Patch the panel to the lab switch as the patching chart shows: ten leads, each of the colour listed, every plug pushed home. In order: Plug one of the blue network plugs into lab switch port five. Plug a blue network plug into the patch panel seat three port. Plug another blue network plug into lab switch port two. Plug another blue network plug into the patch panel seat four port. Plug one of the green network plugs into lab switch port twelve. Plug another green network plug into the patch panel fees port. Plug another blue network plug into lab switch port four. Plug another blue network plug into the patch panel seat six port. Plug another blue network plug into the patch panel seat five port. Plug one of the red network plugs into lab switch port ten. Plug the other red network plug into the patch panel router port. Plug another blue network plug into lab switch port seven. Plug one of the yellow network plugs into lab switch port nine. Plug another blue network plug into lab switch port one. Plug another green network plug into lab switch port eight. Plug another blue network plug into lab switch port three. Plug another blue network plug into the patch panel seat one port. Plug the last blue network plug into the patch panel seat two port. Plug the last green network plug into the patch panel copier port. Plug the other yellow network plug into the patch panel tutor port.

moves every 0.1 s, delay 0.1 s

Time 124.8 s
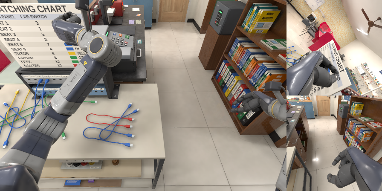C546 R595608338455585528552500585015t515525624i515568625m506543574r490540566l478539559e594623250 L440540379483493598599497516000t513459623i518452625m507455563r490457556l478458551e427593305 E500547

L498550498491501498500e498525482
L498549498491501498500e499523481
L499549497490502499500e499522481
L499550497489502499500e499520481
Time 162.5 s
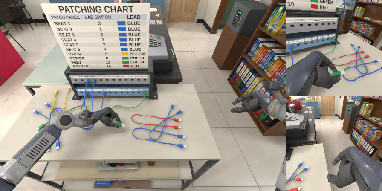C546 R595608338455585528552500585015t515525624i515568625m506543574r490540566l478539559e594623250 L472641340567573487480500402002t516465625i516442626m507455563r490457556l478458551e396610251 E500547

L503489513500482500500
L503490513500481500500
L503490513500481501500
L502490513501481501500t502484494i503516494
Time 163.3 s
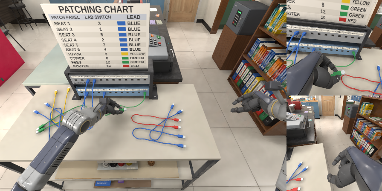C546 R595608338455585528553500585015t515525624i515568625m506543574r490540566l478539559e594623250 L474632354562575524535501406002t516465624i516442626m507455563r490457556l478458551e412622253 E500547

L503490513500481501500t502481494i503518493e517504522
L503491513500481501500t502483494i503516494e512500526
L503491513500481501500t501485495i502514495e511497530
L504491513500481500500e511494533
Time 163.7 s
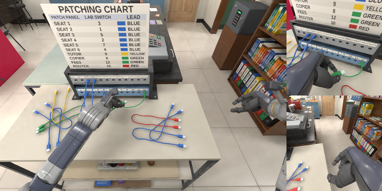C546 R595608338455585528553500585015t515525624i515568625m506543574r490540566l478539559e594622250 L475628360552575540560501420002t517465625i516442626m507455563r490457556l478458551e420625262 E500547

L504490514500482500500
L503489514500482501500t502486495
L503489513500481501500
L503490513500481500500
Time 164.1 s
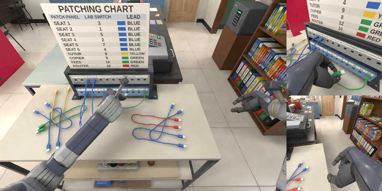C546 R595607338455585528553500585015t515525624i515568625m506543574r490540566l478539559e594622250 L476624367538576553580501440002t517465625i516442626m507455563r490457556l478458551e425621276 E500547

L503490514500482500500
L504490514499482501500
L504490514499481501500e524478532
L503491515500481500500
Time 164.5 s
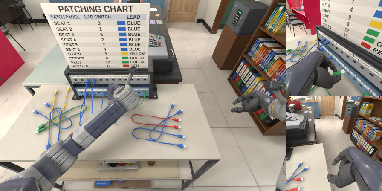C546 R595607338455585528553500585015t515525624i515568625m506543574r490540566l478539559e594622250 L477620374522576561594501465002t518465625i516442626m507455563r490457556l478458551e434615291 E500547

L503496517500482500500t500484495i503516494
L503502518499483501500t500486495i503514495
L502507519499486501500t500484495i503516494
L501510519500489500500t501481493i503518492
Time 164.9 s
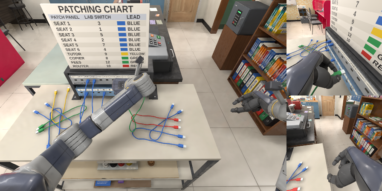C546 R595608338455585528553500585015t515525624i515568625m506543574r490540566l478539559e594623250 L478619382503577564600502492002t518465625i516442626m507455563r490457556l478458551e446606301 E500547

L499509515500493499500t501478492i503521491
L498506509500497500500t502476490i504524489
L498502503t501478492i502522491
Lt501486495i501514495
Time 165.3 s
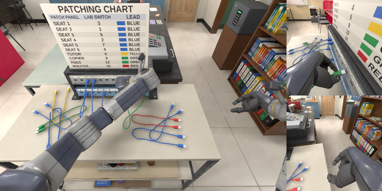C546 R595608338455585528553500585015t515525624i515568625m506543574r490540566l478539559e594623250 L477622388496577563600502504002t517465625i518442626m507455563r490457556l478458551e453601304 E500547

hold
Li495515494
Lt504485496i499514495
hold
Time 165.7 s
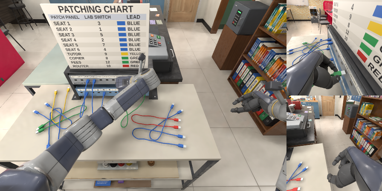C546 R595608338454585528552500585015t515525624i515568625m506543574r490540566l478539559e594623250 L478623389496577563600502504002t516465624i517442626m507455563r490457556l478458551e453601305 E500547

hold
hold
hold
hold
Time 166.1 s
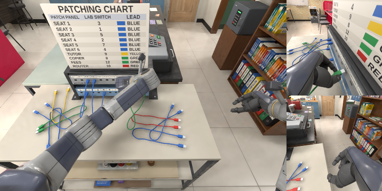C546 R595608338454585528552500585015t515525624i515568625m506543574r490540566l478539559e594623250 L478623389496577563600502504002t518465625i516441626m507455563r490457556l478458551e453601304 E500547

hold
hold
Lt500486495
hold
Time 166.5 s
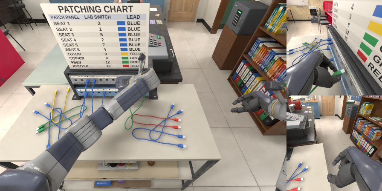C546 R595608338454585528552500585015t515525624i515568625m506543574r490540566l478539559e594623250 L478623389496577563600502504002t518465625i516441626m507455563r490457556l478458551e453601304 E500547

hold
hold
hold
hold
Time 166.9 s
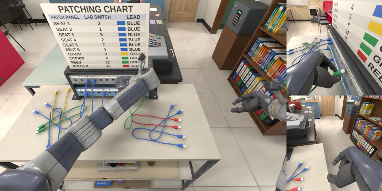C546 R595608338454585528552500585015t515525624i515568625m506543574r490540566l478539559e594623250 L478623389496577563600502504002t518465625i516441626m507455563r490457556l478458551e453601304 E500547

L500499498498504503500
L500499498497508505500
L500499500498506504500
L499499502
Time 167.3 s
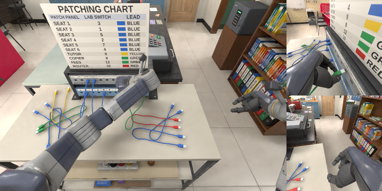C546 R595608338454585528552500585015t515525624i515568625m506543574r490540566l478539559e594623250 L478623389496579562600506498002t518465625i516441626m507455563r490457556l478458551e452602304 E500547

hold
hold
Lt499486495
hold
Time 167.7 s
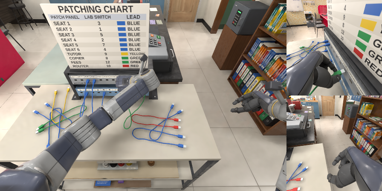C546 R595608338454585528552500585015t515525624i515568625m506543574r490540566l478539559e594623250 L478623389496579561600508496002t518465625i516441626m507455563r490457556l478458551e452601304 E500547

hold
hold
hold
hold
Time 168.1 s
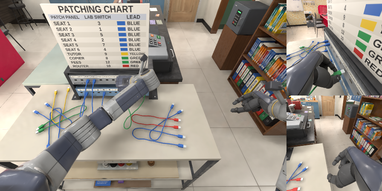C546 R595608338454585528552500585015t515525624i515568625m506543574r490540566l478539559e594623250 L478623389496579561600508496002t517465625i516441626m507455563r490457556l478458551e452601305 E500547

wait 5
L498500499
L497500500
L497499501
L498499502
hold
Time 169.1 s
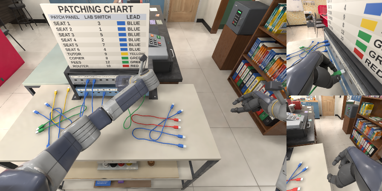C546 R595608338454585528552500585015t515525624i515568625m506543574r490540566l478539559e594623250 L477623390496579561600508496002t517465625i516441626m507455563r490457556l478458551e452601305 E500547

L499499500
Li503515494
hold
hold
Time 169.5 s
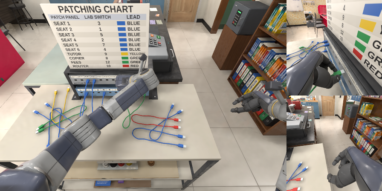C546 R595608338454585528552500585015t515525624i515568625m506543574r490540566l478539559e594623250 L477623391496579561600508496002t517465625i516441626m507455563r490457556l478458551e452601305 E500547

Li502515495
hold
L500499499500497499500
L501498499500495498500
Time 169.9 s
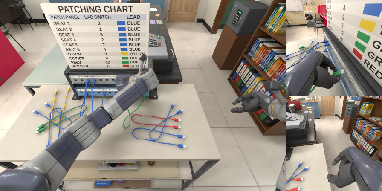C546 R595608338454585528552500585015t515525624i515568625m506543574r490540566l478539559e594623250 L477623391496579561600508496002t517465625i516441626m507455563r490457556l478458551e452601305 E500547

L501497500
L500498501500498500500
L500499502501498500500
L500499502501497500500
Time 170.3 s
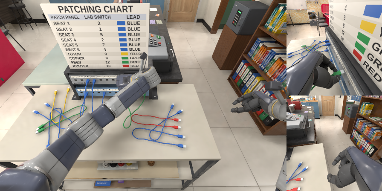C546 R595608338454585528552500585015t515525624i515568625m506543574r490540566l478539559e594623250 L478622391494579561600506502002t516465625i516441626m507455562r490457556l478458551e455599306 E500547

L500499502t501485495i503517494
Lt502482493i504520492
Lt502479492i504522490
Lt502477491i504525489
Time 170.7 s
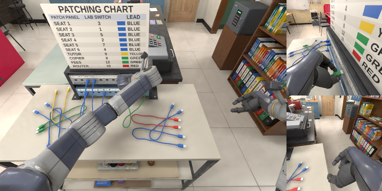C546 R595608338454585528552500585015t515525624i515568625m506543574r490540566l478539559e594623250 L478622392492579561600506505002t516464624i516441626m507455563r490457556l478458551e457598307 E500547

Lt502475489i502528486
Lt503468485i503534482
L501499502500497500500t505466483i507535480
L502499505500494500500t504470486i506531484
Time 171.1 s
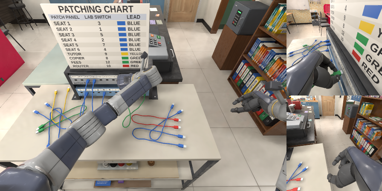C546 R595608338454585528552500585015t515525624i515568625m506543574r490540566l478539559e594622250 L478622392492579561600506505001t516464624i516442626m507455562r490457556l478458551e457598306 E500547

L502499507501495499500t505466483i507535481
L501500510t506463480i508538477
Lt507463479i509541475
L500500506500502500500t508463480
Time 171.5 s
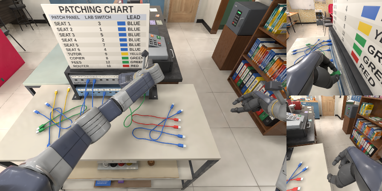C546 R595607339454584528553500585015t515525624i515568625m506543574r490540566l478539559e594623251 L479622395488579561599506511000t515463624i516441626m507455563r490457556l478458551e462594309 E500547

L498500499500505500500i509541475
L496500494500508500500t508465481
L497500495500506500500
L498499496t506467482i509539477
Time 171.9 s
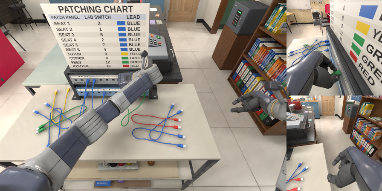C546 R595608339454585528552500585015t515525624i515568625m506543574r490540566l478539559e594622250 L478622394491579561600506507000t516462624i516440626m507455563r490457556l478458551e458597307 E500547

Lt505470485i508536480
Lt504476490i506530486
Lt504472487i507533483
Lt504468484i508536480
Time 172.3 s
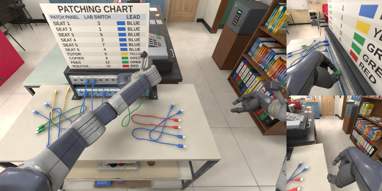C546 R595608338454585528552500585015t515525624i515568625m506543574r490540566l478539559e594623250 L478622393493579561600506503000t517463624i516441626m507455563r490457556l478458551e457598306 E500547

Lt505464481i509539477
Lt504462479i509540475
Lt503470486i506532483
Lt501490497i502512496
Lt500501500i500499500
Lt500502500i499498500
Lt500503500i499497500
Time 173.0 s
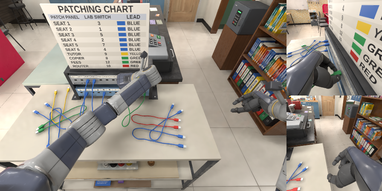C546 R595608338454585528552500585015t515525624i515568625m506543574r490540566l478539559e594623250 L478622393493579561600506503003t518465625i516439626m507455563r490457556l478458551e457598306 E500547

Lt500504500i499497500
Lt499507500i500494500m500501505r500502504l500501504
Lt498505500i500496500m500501504l500501503
Lm500501507r500502507l501502506
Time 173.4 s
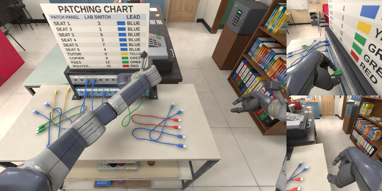C546 R595608338454585528552500585015t515525624i515568625m506543574r490540566l478539559e594623250 L478622393493579561600506503011t517471625i515434626m507456565r490458558l478459553e457598307 E500547

Li500501500r500500504l500500503
Lt499500500i500501499m500499504r500500504l500500503
Lm500500502l500500502
Lm499500502r500500502
L499496496m499500502e496497502
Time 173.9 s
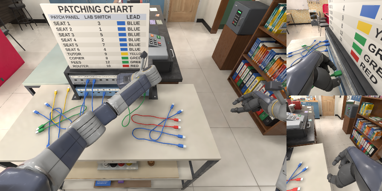C546 R595608338454585528552500585015t515525624i515568625m506543574r490540566l478539559e594623250 L478622393493579561600506503012t515472624i515434625m507456571r490459564l478460558e457598307 E500547

L499492493m500500502r500501501l500500501e494499500
L499484487500502500500m500500502r500501501e492502499
L500478481501503499500t500502500i500498500
L502475478502505499500l501501501
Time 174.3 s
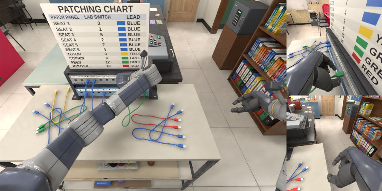C546 R595608338454585528552500585015t515525624i515568625m506543574r490540566l478539559e594622250 L478619390494579561600506502012t515472624i515434625m506456573r490460565l478460559e454598306 E500547

L505479478502508499500t500502500
L512491482502511498500
L519504487503514498500
L525514489504517498500
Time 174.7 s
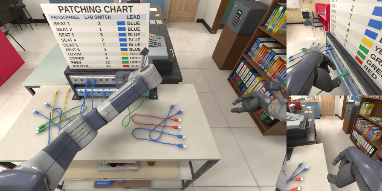C546 R595608338454585528552500585015t515525624i515568625m506543574r490540566l478539559e594623250 L482611382503577564599504490015t515474625i516432625m506456574r490460566l479461560e449602304 E500547

L528520491504517497500e491516487
L527520492504517496500
L525518492503516496500
L518514494502512497500
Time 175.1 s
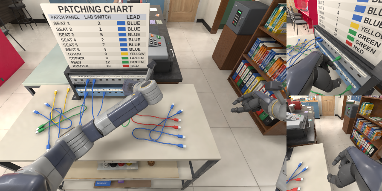C546 R595608338454585528552500585015t515525624i515568625m506543574r490540566l478539559e594622250 L494618378523573565594501465015t515474625i516432625m506456574r490460566l479461560e445609298 E500547

L512509495501508498500
L505503497
L501501498
hold
